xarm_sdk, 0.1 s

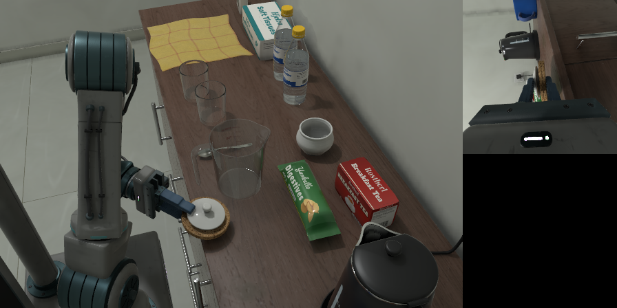R 243 134 866, 71 -70 -13, -9 9 -99, 24. Camera 198 -484 1621, 16 70 -70, 96 -26 -4
arm.set_servo_cartesian([243.3, 134.5, 865.7, -97.6, 0.0, -134.5])
arm.set_gripper_position(189)

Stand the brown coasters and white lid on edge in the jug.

arm.set_servo_cartesian([244.1, 131.7, 876.2, -100.5, 0.0, -134.5])
arm.set_gripper_position(138)
